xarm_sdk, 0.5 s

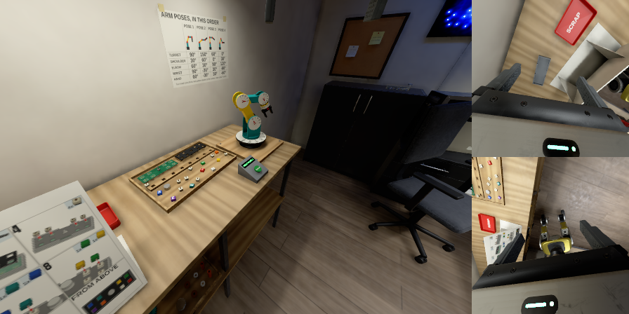R 401 -41 536, 0 0 -100, 0 -100 0, 110. L 213 651 329, 3 -1 -100, -19 -98 0, 110. Base. Head 10 35. Camera 127 15 496, 81 14 -57, 18 -98 0
right.set_servo_cartesian([401.4, -40.7, 535.8, -179.9, 0.0, 0.0])
right.set_gripper_position(850)
left.set_servo_cartesian([213.1, 651.0, 329.4, 179.8, -1.8, -11.1])
left.set_gripper_position(850)
base.move(0.0, 0.0, 0.0)
head.move(10.1, 34.6)

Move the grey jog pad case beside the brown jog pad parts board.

right.set_servo_cartesian([401.5, -40.9, 535.7, -179.9, 0.0, 0.0])
left.set_servo_cartesian([116.2, 692.4, 284.4, 180.3, -0.9, -13.4])
